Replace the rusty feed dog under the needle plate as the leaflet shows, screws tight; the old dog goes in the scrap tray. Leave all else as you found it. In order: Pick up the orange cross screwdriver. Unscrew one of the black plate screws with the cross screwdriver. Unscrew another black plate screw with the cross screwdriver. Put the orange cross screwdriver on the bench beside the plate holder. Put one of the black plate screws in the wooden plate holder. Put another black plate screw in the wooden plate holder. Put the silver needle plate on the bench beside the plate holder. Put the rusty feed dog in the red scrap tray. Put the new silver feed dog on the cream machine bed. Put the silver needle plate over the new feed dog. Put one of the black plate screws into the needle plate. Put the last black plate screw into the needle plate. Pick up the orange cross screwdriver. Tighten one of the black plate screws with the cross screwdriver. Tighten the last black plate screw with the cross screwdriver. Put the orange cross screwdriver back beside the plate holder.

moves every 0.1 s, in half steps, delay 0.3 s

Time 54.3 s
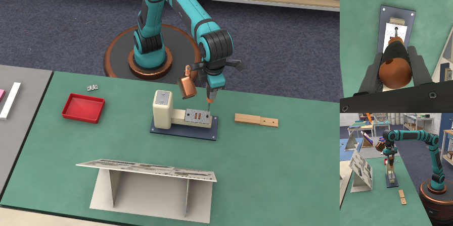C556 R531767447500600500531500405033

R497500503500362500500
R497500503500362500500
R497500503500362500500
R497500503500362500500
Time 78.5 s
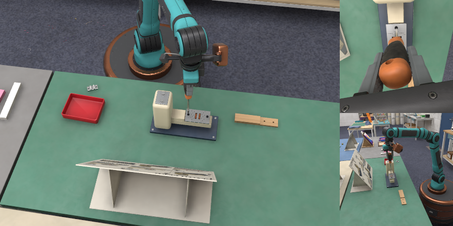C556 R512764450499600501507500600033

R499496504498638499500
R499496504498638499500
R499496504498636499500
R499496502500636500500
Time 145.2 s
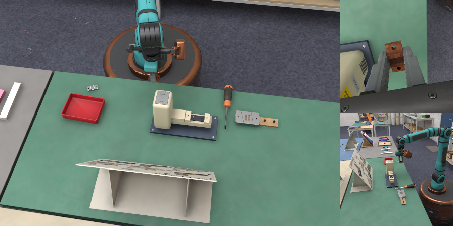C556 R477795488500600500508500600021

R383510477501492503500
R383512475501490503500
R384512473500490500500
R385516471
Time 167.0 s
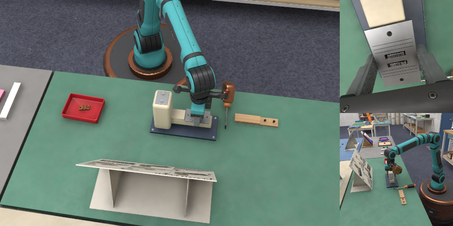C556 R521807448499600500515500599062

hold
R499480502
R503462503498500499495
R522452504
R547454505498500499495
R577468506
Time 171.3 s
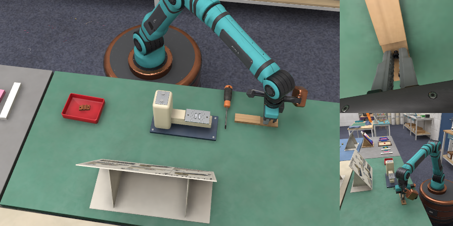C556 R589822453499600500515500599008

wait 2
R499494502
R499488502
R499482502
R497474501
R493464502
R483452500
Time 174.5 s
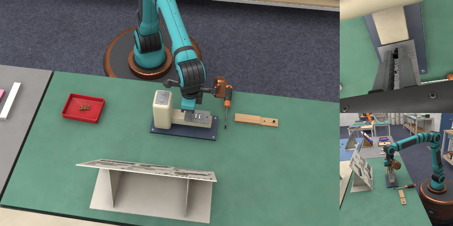C556 R513801449500600500515500599008

R500506504
hold
hold
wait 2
R499498504
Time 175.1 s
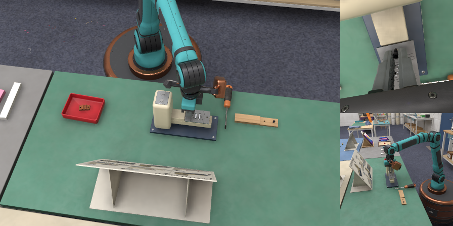C556 R513802450499600500515500599008

R499500504
R499502504
R499504502
R499506502
R499506502
hold
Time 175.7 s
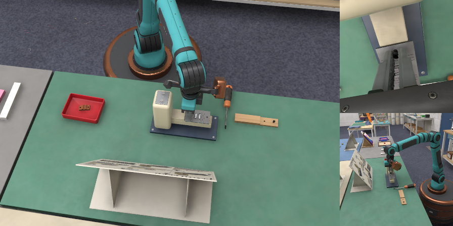C556 R513803450499600500515500599008

R497504501
hold
hold
hold
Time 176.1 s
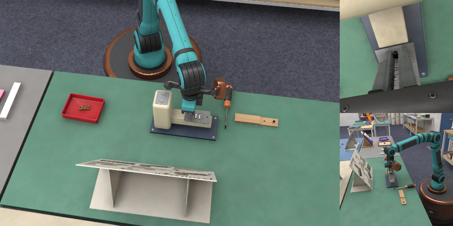C556 R513804450499600500515500599008

R499498502500500500514
hold
hold
hold
R499492504
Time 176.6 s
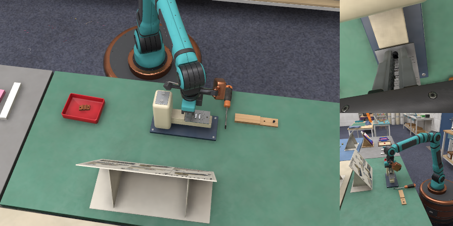C556 R513804450499600500515500599011

R499480504
R499474504
hold
hold
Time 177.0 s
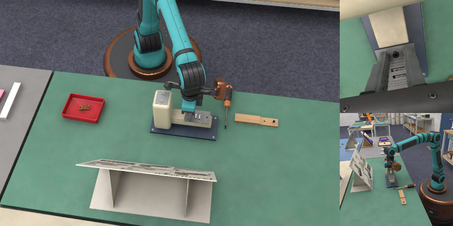C556 R513804450499600500515500599022

hold
hold
R513488499
R531480497
R561478498
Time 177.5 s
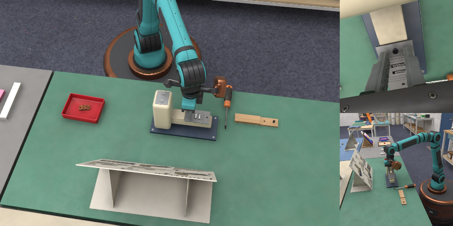C556 R513801450499600500515500599022

R585484501
R601492504
R609498505
R611500506
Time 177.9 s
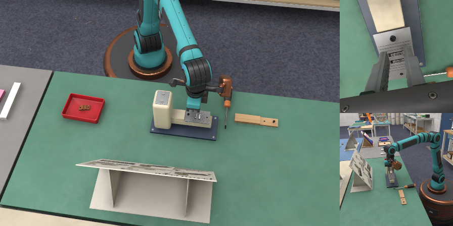C556 R521799449499600500515500599022

R611500506
R611502506
R609504505
R609510507499500497500
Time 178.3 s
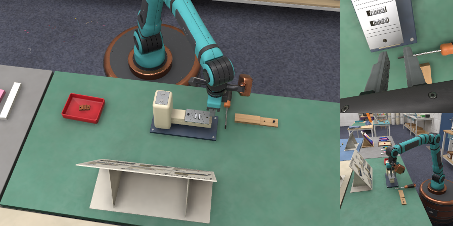C556 R539799450499600500515500599022

R607518507
R606524508
R606528508
R606528508
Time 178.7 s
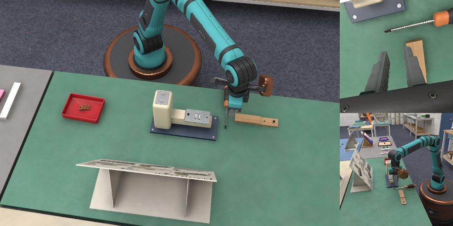C556 R557801450499600500515500599022

R606528508
R607526507
R607528507
R600532506
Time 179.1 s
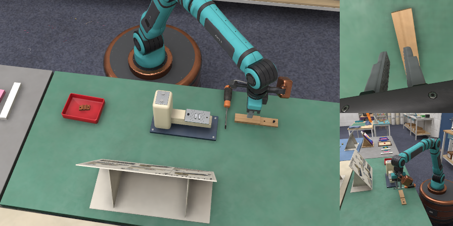C556 R575806451499600500515500599022

R591540507
R566544506
R542546503
R516530502
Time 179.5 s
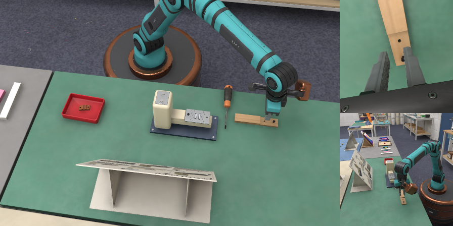C556 R592811452500600500515500599022

R504516500
hold
R499498502
hold
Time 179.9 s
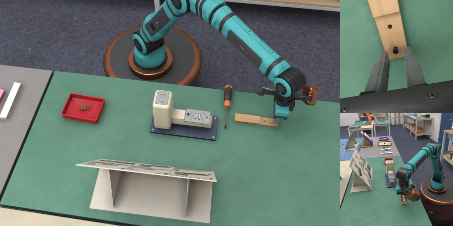C556 R598818452500600500515500599022

hold
hold
R499506502500500500497
R497514501
R497518501500500500497
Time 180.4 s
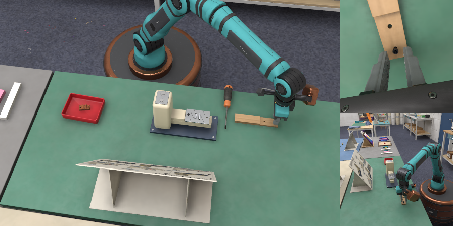C556 R598818452500600500515500599022

R497516501
hold
hold
R499498502
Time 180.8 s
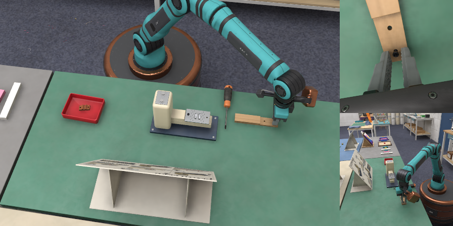C556 R598821452500600500515500599016

R499498502500500500497
hold
R499498502500500500497
hold
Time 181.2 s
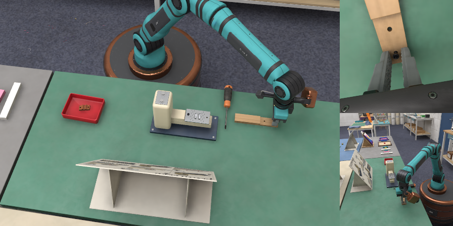C556 R598822452500600500515500599013

R497496501500500500497
hold
hold
hold
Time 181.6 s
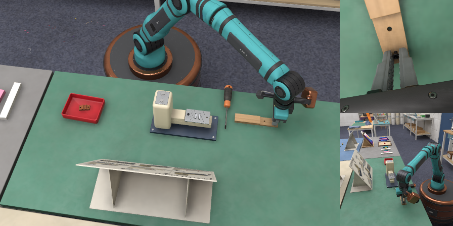C556 R598822452500600500515500599008

R499492502
R499488502
R499480502
R497474501
R491462501
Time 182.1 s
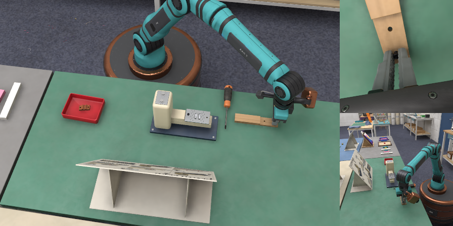C556 R598821451500600500515500599008

R481454499
R458446499
R432444498
R409446497
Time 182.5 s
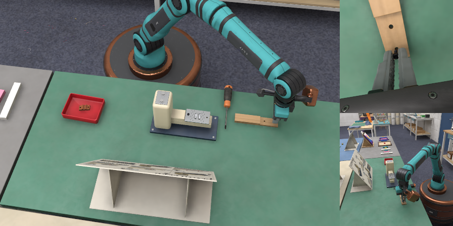C556 R597816451500600500515500599008

R396450497
R392458497
R390460496
R390462496
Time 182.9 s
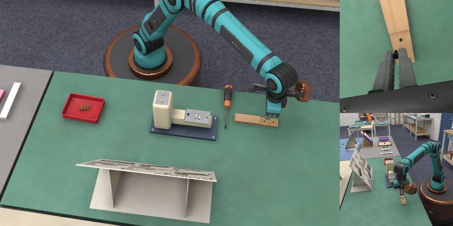C556 R584808451500600500515500599008

R388460496
R388462496
R388464496
R387474493
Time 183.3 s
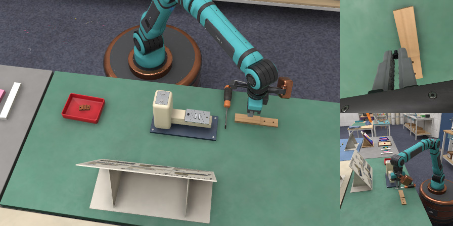C556 R566802450500600500515500599008

R386484491
R385492488
R390498490
R410512495
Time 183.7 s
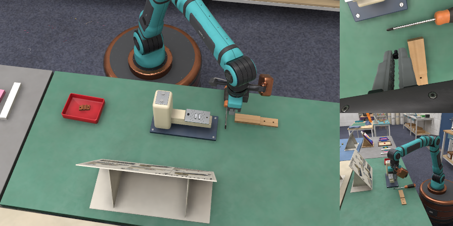C556 R550798449500600500515500599008

R436524499
R464522504
R484512502
hold
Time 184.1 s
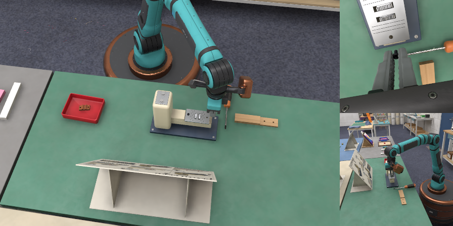C556 R534799447500600501515499599008

hold
hold
hold
R497498501
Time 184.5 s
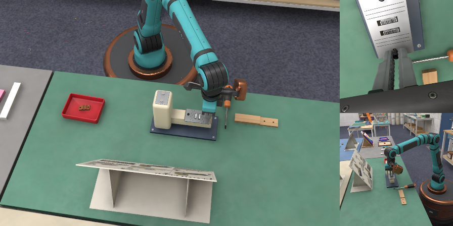C556 R531802447500600500515500599008

hold
R496500500
R497498501
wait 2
R499498502
R497500501
R497502501
R499504502
R499504504
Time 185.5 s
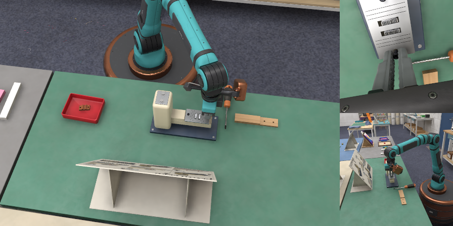C556 R531802447500600500515500599008

R499504504
R497504503
R497506501
hold
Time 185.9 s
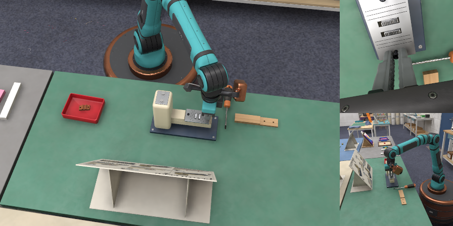C556 R531803447500600500515500599008

hold
hold
hold
R497500501498500499514
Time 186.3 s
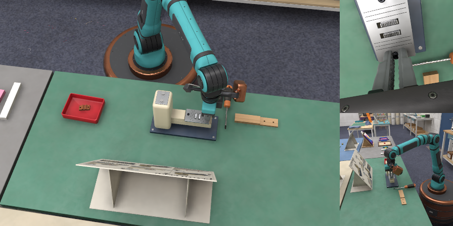C556 R531804447500600501515500599008

hold
hold
R499498502
R499496502
R499486502
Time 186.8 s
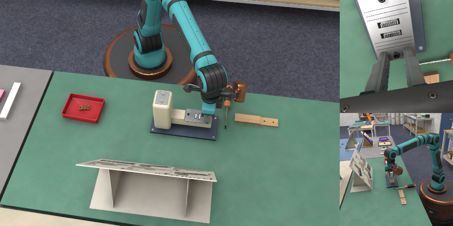C556 R530804447500600500515500599022

R499476502
R499476504
hold
R497492501
hold
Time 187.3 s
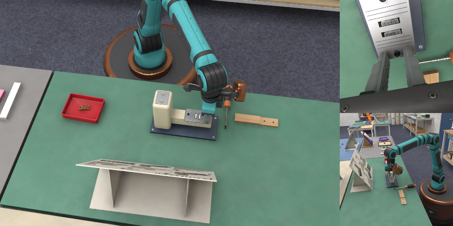C556 R531802447500600500515500599022

hold
hold
R500484504499498502500
R502474507499494504503
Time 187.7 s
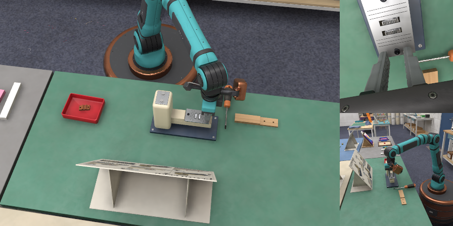C556 R530801447500600500515500599022

R507472515498486512500
R510480523495476519506
R513490528494470526500
R514492531494466528508
R514492531494466528500
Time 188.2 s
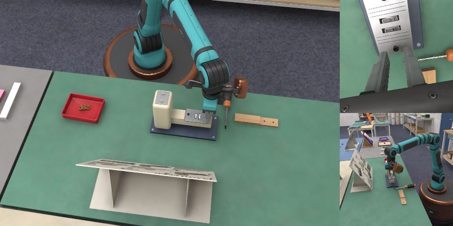C556 R531798448496600499511501599022

R515490529492466527500
R515490529492466527500
R515490529494466528505
R515492527494466528500
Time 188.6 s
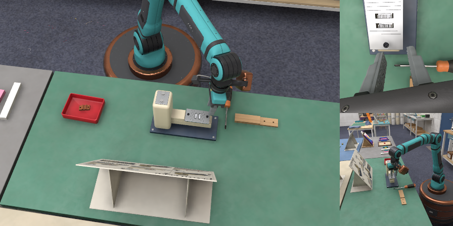C556 R533798452484598494494505600031

R517492528494464528503
R517492528494464528500
R516490530492466527503
R517490528492466527500
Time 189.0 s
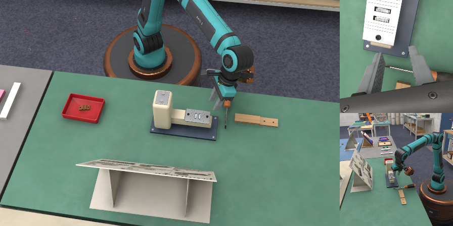C556 R536796456469594485471506596039

R517490528492466527500
R518494526490466526500
R516498525489468524503
R513504527481470521500
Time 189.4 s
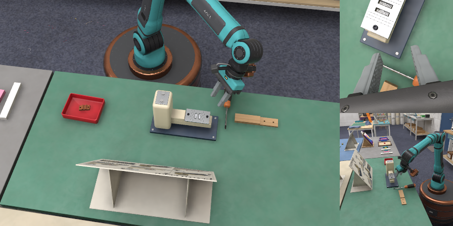C556 R539796460460588475454504589042

R512510524476470519500
R512516524472470517500
R512518524472472517503
R513518522472472517500
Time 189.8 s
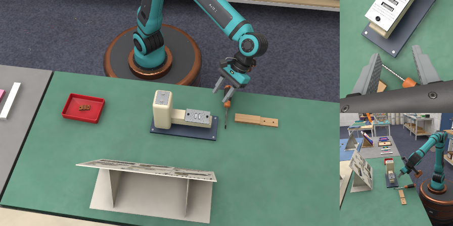C556 R542796464454580462438502578045

R514516525470472516500
R514516525470470516500
R514516525470470516500
R514518525470470516500
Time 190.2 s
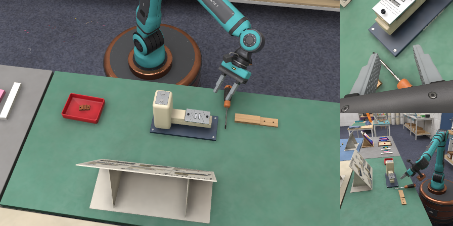C556 R545799468454566440424506565048

R514518525470472516503
R515516527470472516500
R515516527470472516500
R517516528472470517500
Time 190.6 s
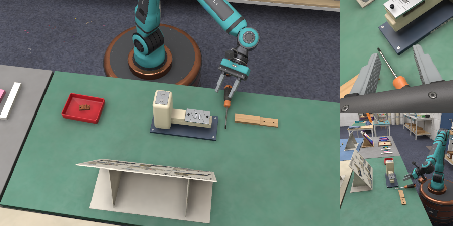C556 R547802471459552425415508552048

R517516528472470517503
R517514528472470517500
R517518528470472516500
R516528525471474515500
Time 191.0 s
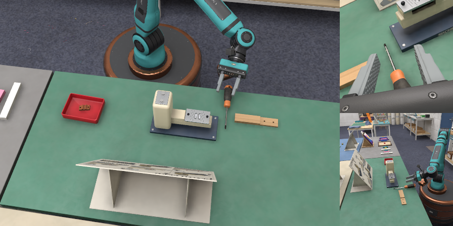C556 R550805476469532410406506534054

R513540522473478513500
R510548514479486509500
R505550510
R500544504493498502500
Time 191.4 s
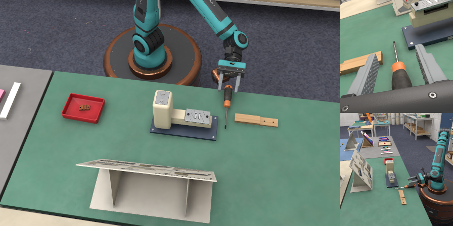C556 R553808479480516403402502520054

R499532504496500500497
R497520503
R499510502500500500500
R499502502
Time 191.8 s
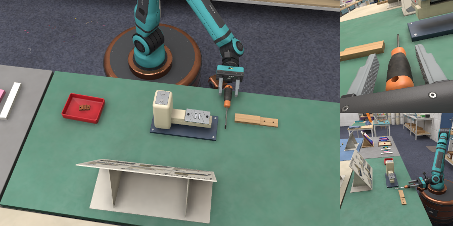C556 R554816481486507401401500514054

hold
hold
R497498501500500500497
R497498501500500500497
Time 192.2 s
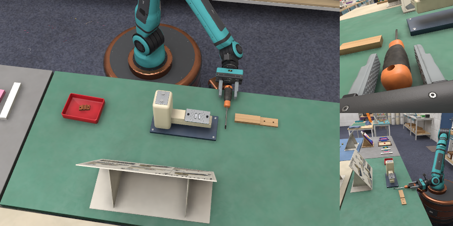C556 R554820481486506401401500514051

hold
hold
hold
R499498502498500499493
R499498502498500499460
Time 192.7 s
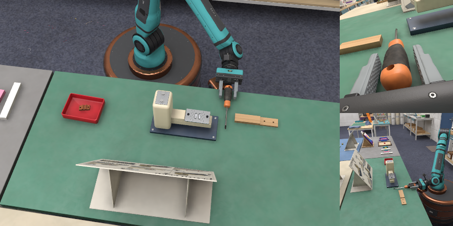C556 R554820481486506401401500514048

R499498502498500499460
hold
hold
hold
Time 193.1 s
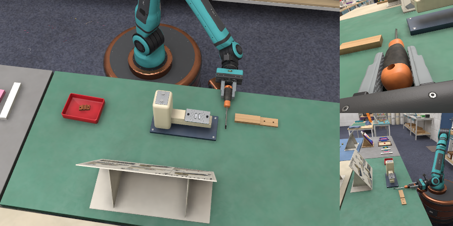C556 R554820481486506401401500514033

hold
R499482502
R499464502502500501500
R497436501509500499500
R497418501518500498500
R497408501525500497500
R497404501530500494500
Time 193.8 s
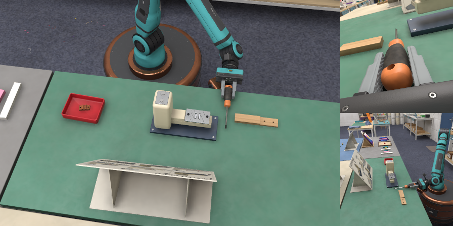C556 R554818481486506401401500514033

R495408496532500495500
R493414491532498495500
R489420485534498494500
R486426480534498494500
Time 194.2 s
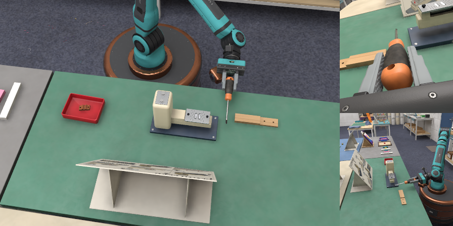C556 R554803481486521403401499515033

R484426479536500495500
R483428478536500495500
R483428478536500495500
R483428478536500495500
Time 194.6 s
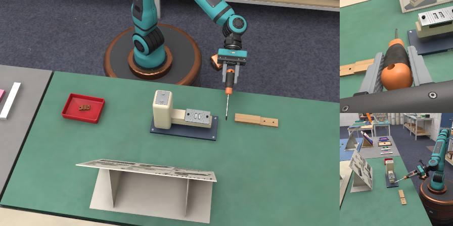C556 R552792478487538408401500514033

R483428478536500495500
R484428479536500495500
R484428481536500495500
R484428481536500495500
